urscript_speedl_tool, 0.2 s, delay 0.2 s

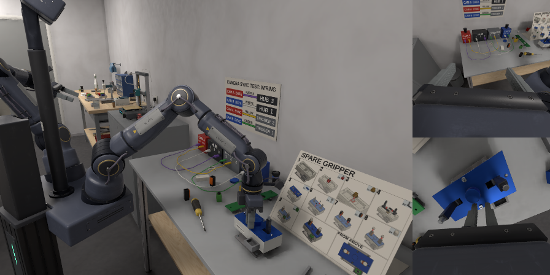R 148 543 769, 0 100 0, 8 0 -100, 16. L -676 213 1357, 87 43 22, 22 5 -97, 110. Base. Camera 1497, 0 30 95, 100 0 0

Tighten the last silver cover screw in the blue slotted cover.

speedl(in_tool([0.000, 0.001, -0.042, 0.00, 0.00, -0.33]), a=5) # right
rq_move(203) # right
speedl(in_tool([0.000, 0.000, 0.000, 0.00, 0.00, 0.00]), a=5) # left
rq_move(0) # left
set_base([0.000, 0.000, 0.00])
